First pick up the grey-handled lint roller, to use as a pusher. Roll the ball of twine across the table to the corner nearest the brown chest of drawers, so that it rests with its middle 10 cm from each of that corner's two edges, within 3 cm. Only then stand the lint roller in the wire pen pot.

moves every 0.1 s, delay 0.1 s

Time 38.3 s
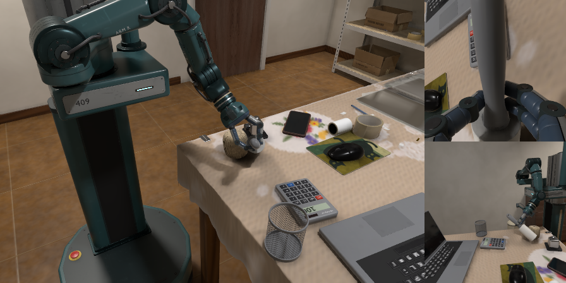C534 R528625431559567456420555476011t500487621i510511622m490513623e471536441

R480500503e496493507
R483499502e499494507
R487499502e499496506
R487499502e497497505
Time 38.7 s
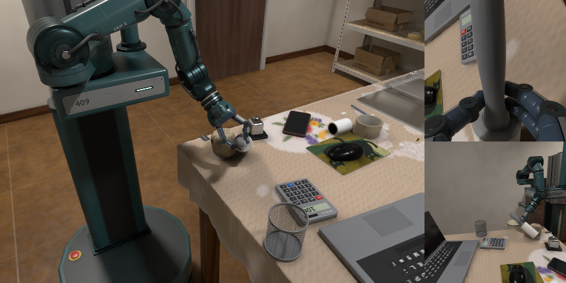C534 R520625432559567456420555476011t500487621i510511622m490513623e468534444

R488499501e499498505
R492499500
Rm500474486
hold
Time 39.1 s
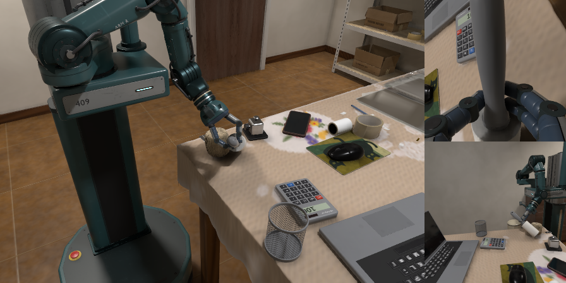C534 R515625432559567456420555476011t500487621i510511622m490513623e467532446

hold
R506492499
R513482498e508487495
R512471497
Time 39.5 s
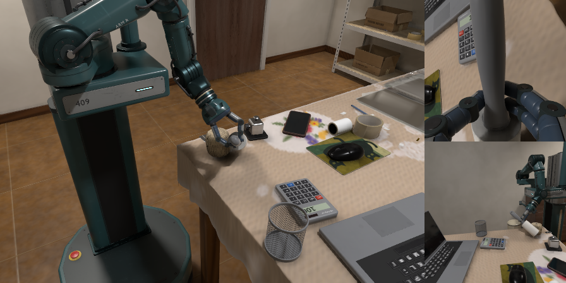C534 R518623432559567456420555476011t500487621i510511622m490513623e467532445

R509463494498499500500
R507465484492497499500
R507472475487495499500
R507478469484494499500
